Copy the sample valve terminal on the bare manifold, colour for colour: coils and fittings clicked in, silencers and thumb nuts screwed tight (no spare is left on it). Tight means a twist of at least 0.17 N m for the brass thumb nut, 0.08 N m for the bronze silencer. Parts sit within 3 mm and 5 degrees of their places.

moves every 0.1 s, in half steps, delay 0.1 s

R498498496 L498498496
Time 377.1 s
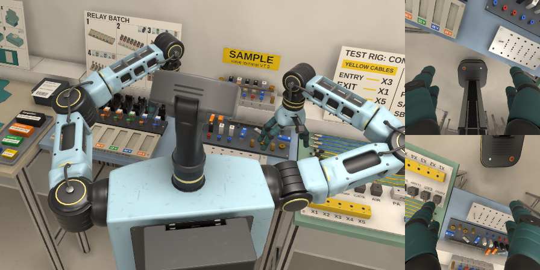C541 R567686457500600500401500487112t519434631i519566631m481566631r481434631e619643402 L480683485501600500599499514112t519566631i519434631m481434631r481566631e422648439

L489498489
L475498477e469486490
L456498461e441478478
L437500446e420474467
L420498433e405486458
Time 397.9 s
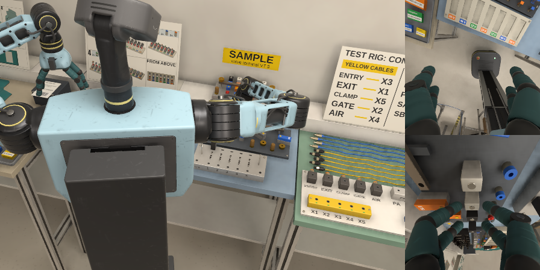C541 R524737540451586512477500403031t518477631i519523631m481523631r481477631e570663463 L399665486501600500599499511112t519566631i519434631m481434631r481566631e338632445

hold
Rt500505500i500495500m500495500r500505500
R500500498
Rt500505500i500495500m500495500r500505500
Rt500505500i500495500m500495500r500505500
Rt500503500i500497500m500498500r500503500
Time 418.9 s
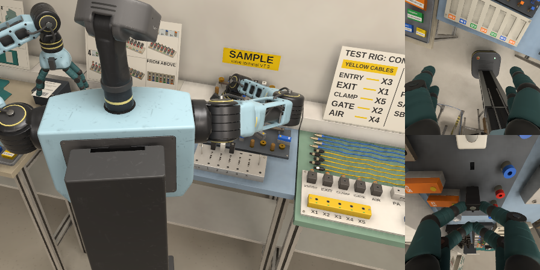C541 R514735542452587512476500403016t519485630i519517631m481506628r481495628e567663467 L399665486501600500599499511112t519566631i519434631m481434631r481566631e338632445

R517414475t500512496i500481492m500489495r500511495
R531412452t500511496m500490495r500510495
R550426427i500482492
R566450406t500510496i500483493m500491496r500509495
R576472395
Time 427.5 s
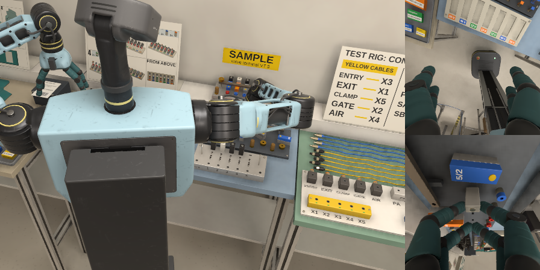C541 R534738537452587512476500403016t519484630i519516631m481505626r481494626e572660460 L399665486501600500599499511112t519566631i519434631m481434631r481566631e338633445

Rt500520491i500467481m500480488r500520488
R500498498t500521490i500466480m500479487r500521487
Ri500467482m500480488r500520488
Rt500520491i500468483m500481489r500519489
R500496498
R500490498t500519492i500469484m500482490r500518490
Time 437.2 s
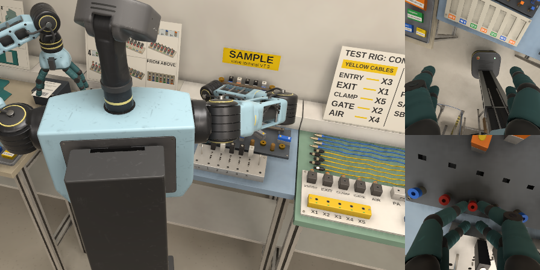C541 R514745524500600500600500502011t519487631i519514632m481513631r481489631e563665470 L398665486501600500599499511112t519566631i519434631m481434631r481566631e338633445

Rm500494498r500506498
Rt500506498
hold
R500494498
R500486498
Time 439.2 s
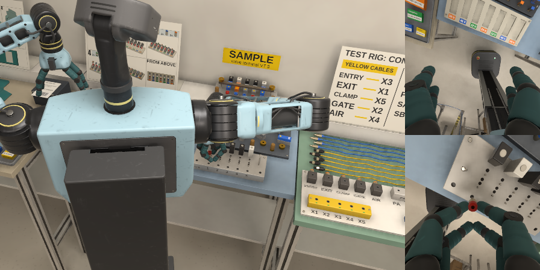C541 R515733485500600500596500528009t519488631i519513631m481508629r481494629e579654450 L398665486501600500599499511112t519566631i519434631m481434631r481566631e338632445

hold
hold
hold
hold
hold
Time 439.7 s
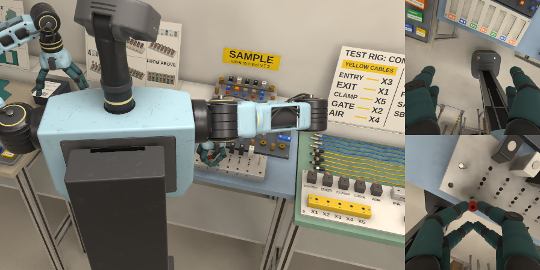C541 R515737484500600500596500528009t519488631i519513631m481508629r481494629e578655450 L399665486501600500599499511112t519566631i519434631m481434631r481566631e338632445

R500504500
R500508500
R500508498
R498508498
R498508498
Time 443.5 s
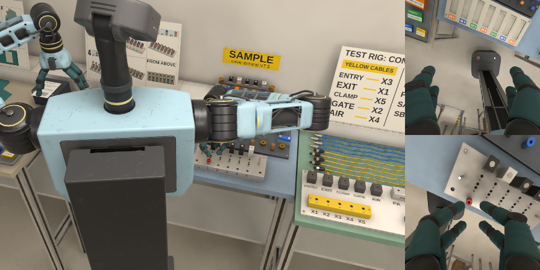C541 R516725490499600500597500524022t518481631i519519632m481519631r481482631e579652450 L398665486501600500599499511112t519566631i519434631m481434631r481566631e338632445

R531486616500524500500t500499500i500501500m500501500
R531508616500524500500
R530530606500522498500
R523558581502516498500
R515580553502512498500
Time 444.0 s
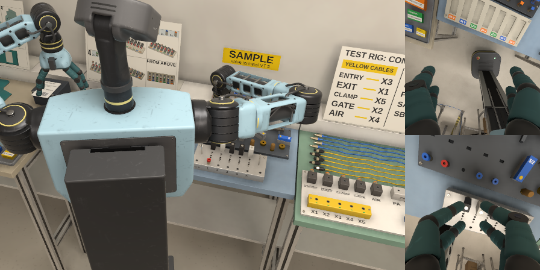C541 R522723514499600499600501507024t518480631i519520631m481520631r481480631e574654459 L399665486501600500599499511112t519566631i519434631m481434631r481566631e338632445

R508586528
R503576510
R502556500504500500500
R500536496
R500518496
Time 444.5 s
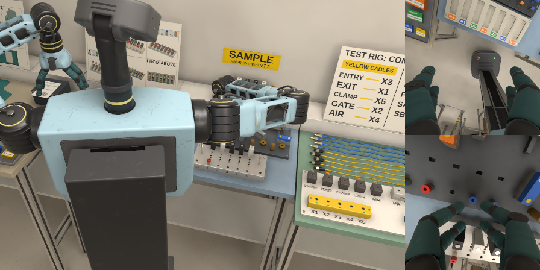C541 R524739522500600499600500502024t518480631i519520631m481520631r481480631e569660465 L399665486501600500599499511112t519566631i519434631m481434631r481566631e338632445

hold
R500502498
hold
hold
R500504498
R500510498
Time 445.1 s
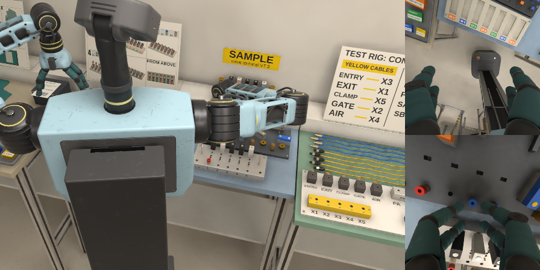C541 R524742522500600500600500502024t518480631i519520631m481520631r481480631e569661464 L399665486501600500599499511112t519566631i519434631m481434631r481566631e338632445

R500516498
R500516498
R500512498
R500506498
hold
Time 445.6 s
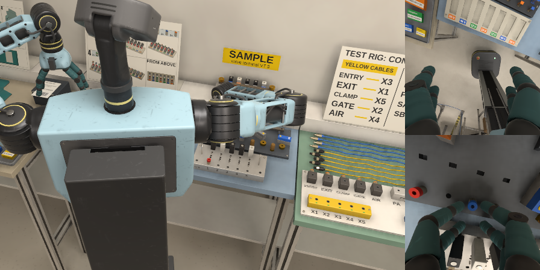C541 R524745522500600500600500502024t518480631i519520631m481520631r481480631e568662465 L399665486501600500599499511112t519566631i519434631m481434631r481566631e338632445

R500500498
Rt500506499i500494499m500496500r500504500
R500500498
Rt500506500i500495500m500496500r500504500
Rt500504500i500496500m500496500r500504500
Rt500504500i500496500m500496500r500504500
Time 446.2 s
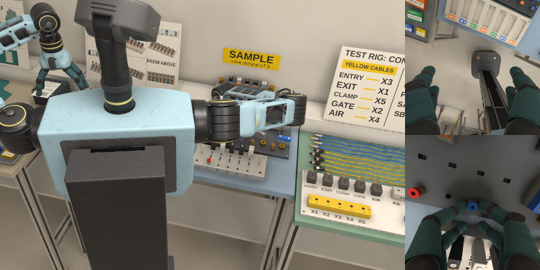C541 R524745522500600500600500502014t518486631i519515631m481516631r481483631e568662465 L399665486501600500599499511112t519566631i519434631m481434631r481566631e338632445

Rt500499500i500499500m500496500r500504500
Rt500502499i500497499m500499499r500501499
Rt500505498i500492497m500495498r500505498
Rt500506498m500494498r500506498
Rt500506498i500492497
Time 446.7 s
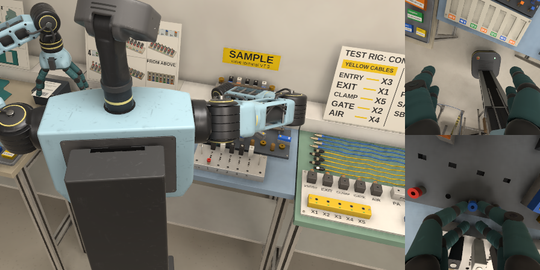C541 R524745522500600500600500502011t518487631i519514631m481512630r481488630e568662465 L399665486501600500599499511112t519566631i519434631m481434631r481566631e338632445

Ri500492497
hold
R500496498m500499499r500501499
R500488498
R500474498
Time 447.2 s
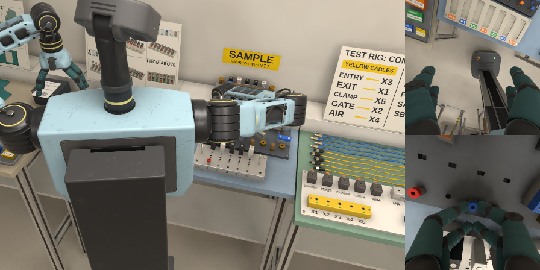C541 R524745522500600500600500502010t518488631i519514631m481507629r481493629e568662465 L399665486501600500599499511112t519566631i519434631m481434631r481566631e338632445

R500458498
R498436494500502500500
R497416488500506500500
R496410464500520500500
R494420436500536500500
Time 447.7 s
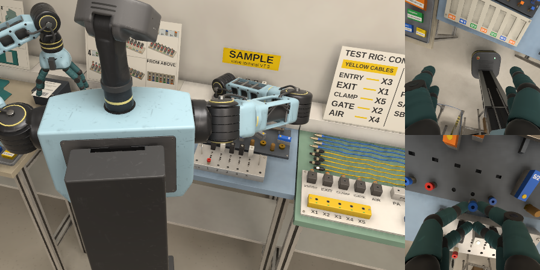C541 R524733521500600501600500500010t518488631i519514631m481507628r481493628e571659463 L399666486501600500599499511112t519566631i519434631m481434631r481566631e338632445

R490444406498554500500
R485470387498564500500
R482490375498572500500
R482500371498574500500
R483512381498568500500
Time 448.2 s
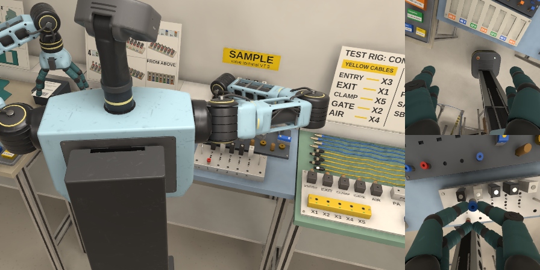C541 R521724500500600502591501459010t518488631i519514631m481507628r481493628e578653452 L399665486501600500599499511112t519566631i519434631m481434631r481566631e338632445

R484532401496558502500
R486550431496540502500
R492562462
R495556484498508500500
R498542496
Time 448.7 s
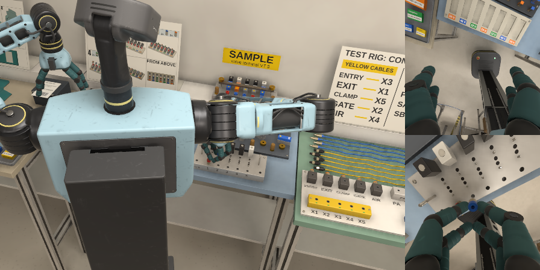C541 R519732484500600500573501431010t518488631i519514631m481507628r481493628e581652445 L398665486501600500599499511112t519566631i519434631m481434631r481566631e338632445

R498524498
R500510498
hold
hold
hold
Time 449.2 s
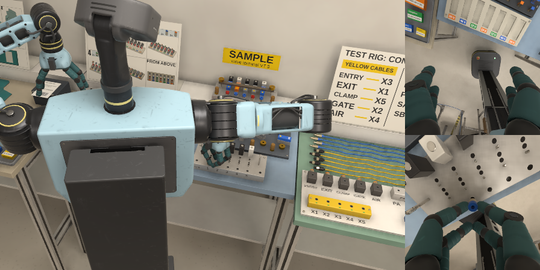C541 R518737484500600500572500431010t518488631i519514631m481507628r481493628e580654447 L399665486501600500599499511112t519566631i519434631m481434631r481566631e338632445

R500502498
R500506498
R500508498
R500506498
R498506498
R498506498
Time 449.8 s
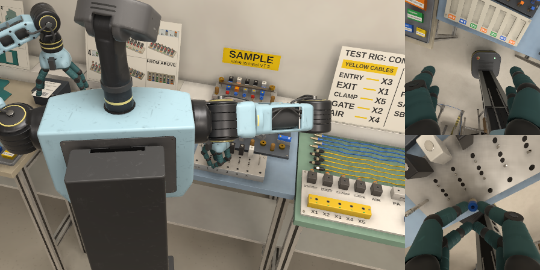C541 R519738484500600500572500431010t518488631i519514631m481507628r481493628e580654447 L399665486501600500599499511112t519566631i519434631m481434631r481566631e338632445

hold
R500502498
hold
hold
R500504498t500508497i500486494m500494498r500506498
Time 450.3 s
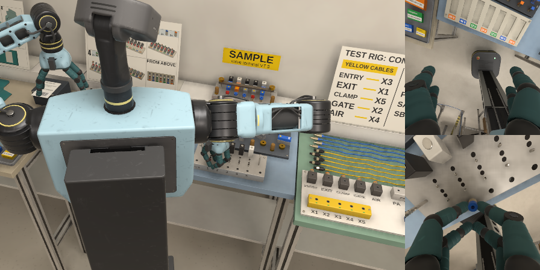C541 R518739484500600500572500431010t518488631i519514631m481507628r481493628e580655447 L399665486501600500599499511112t519566631i519434631m481434631r481566631e338632445

R500510498t500512495i500480491m500489495r500511495
R500514498
R500514498t500513495i500480491m500489495r500511495
R500512498
Rt500512495
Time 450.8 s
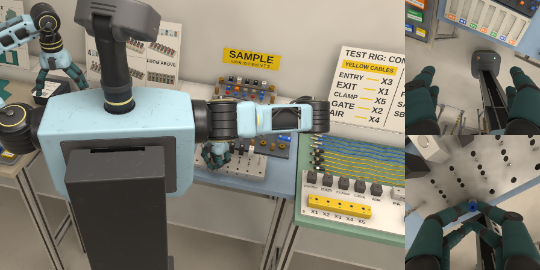C541 R518741484500600500572500431008t518489630i519513631m481506628r481494628e579656448 L398665486501600500599499511112t519566631i519434631m481434631r481566631e338632445

hold
R500506498
R500504498
R500500498
R500496498
R502494498
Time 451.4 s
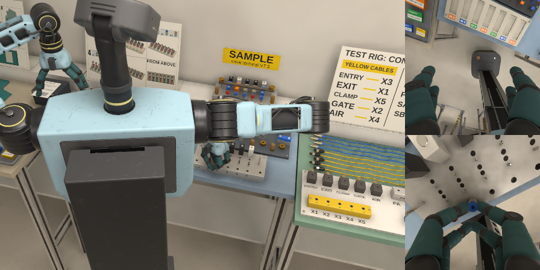C541 R518741484500600501572500431008t518489630i519513631m481506628r481494628e579656448 L398666486501600500599499511112t519566631i519434631m481434631r481566631e338633445

hold
R500496496
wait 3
R500498498t500506498i500490496m500495498r500505498
R500500498t500501500i500501500m500499500r500499500
Rt500498500i500502500m500502500r500498500
R500498498t500496500i500504500m500504500r500496500
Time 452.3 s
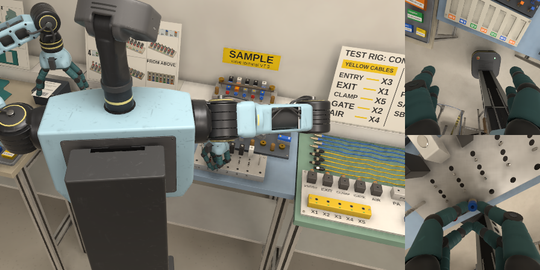C541 R518740484499600500572500431010t518488631i519513631m481506629r481493629e579655447 L399665486501600500599499511112t519566631i519434631m481434631r481566631e338632445

R500492498t500494500i500505500m500508501r500493501
R500482498t500494500m500509502r500492502
R500464500t500497500m500508502r500492502
R500448502500498500500i500501500m500506501
R507430514500490500500m500504501r500496501
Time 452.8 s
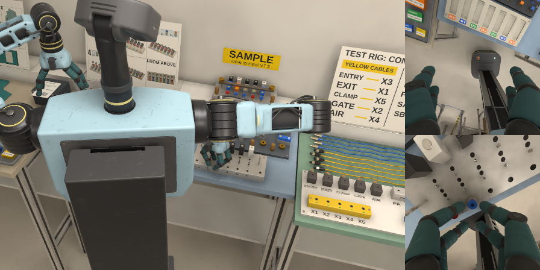C541 R519738484500600500572500431022t518481631i519519631m481515630r481485630e580654447 L399665486501600500599499511112t519566631i519434631m481434631r481566631e338632445

R514420531500478500500
R526426559500462500500
R537442582500446500500t500499500m500501500r500498500
R546464603500434500500m500501500r500499500
R551484613500428500500e485504543
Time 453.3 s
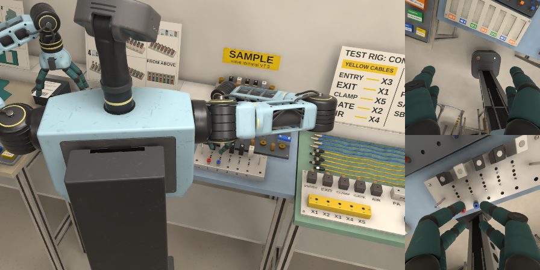C541 R522723493499600500585501447022t518481631i519519631m481519631r481481631e581650445 L398665486501600500599499511112t519566631i519434631m481434631r481566631e338632445

R551506613502428500500e481510547
R548524605502432500500i500501500m500501500r500499500
R537550580502448498500
R525570553502464498500
R512578525
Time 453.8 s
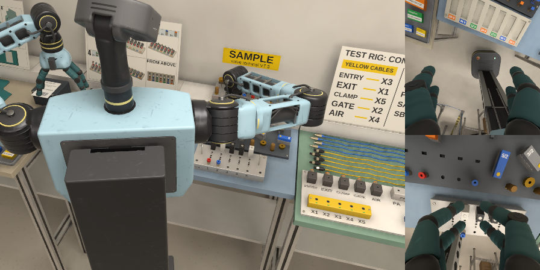C541 R533725515499600499600501494024t518480631i519520631m481520631r481480631e577653455 L399665486501600500599499511112t519566631i519434631m481434631r481566631e338633445

R504572508504492500500
R500554502
R500538498
hold
R500508498
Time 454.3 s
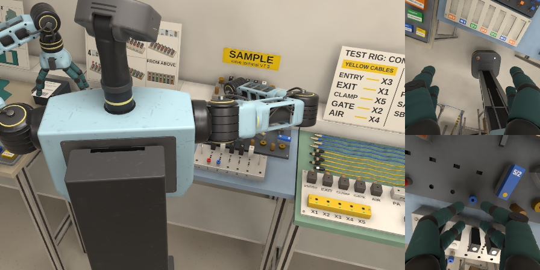C541 R534739519499600500600501502024t518480631i519520631m481520631r481480631e574657459 L399665486501600500599499511112t519566631i519434631m481434631r481566631e338633445

hold
hold
hold
R500508498
R500516498
R498522498
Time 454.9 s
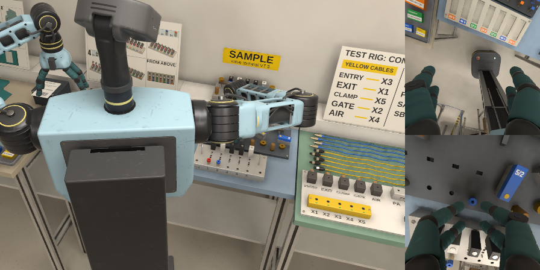C541 R534740519499600500600501502024t518480631i519520631m481520631r481480631e574658459 L399665486501600500599499511112t519566631i519434631m481434631r481566631e338633445

R500524498
R500518498
R500512498
hold
hold
